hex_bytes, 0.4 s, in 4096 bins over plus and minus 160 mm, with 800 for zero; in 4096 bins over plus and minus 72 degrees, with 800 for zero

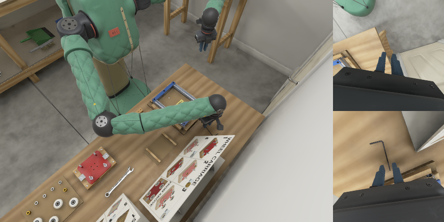R 234 937 452, 0 100 0, -86 0 -51, 22. L 232 823 899, 0 100 0, 97 0 25, 16. Base. Camera 974, 1 87 49, 100 -2 0

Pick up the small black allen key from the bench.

7FA7F3876800800800CDE800800800800800800DBB800800800
